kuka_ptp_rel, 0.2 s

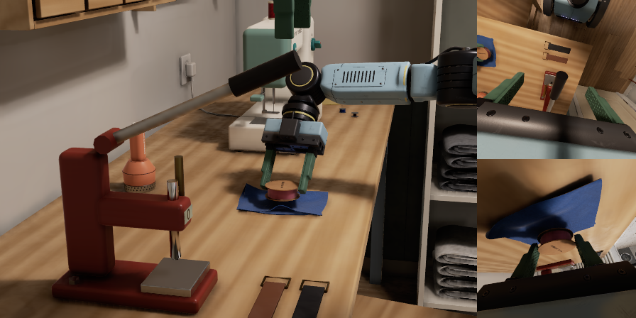R joints 58 59 -55 53 113 -87 -92, 496 -449 42, 10 63 -77, -99 17 1, 63. L joints 130 -6 -101 59 132 -98 64, 414 -80 369, 0 0 -100, 0 100 0, 110. Torso joints 201. Camera 267 753 448, 24 -93 -28, -97 -25 -2

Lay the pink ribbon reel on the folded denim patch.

R: PTP_REL {A1 -1.17, A2 -0.90, A3 0.13, A4 -1.60, A5 -0.19, A6 0.74, A7 -1.62}
R: GRIP(59.0)
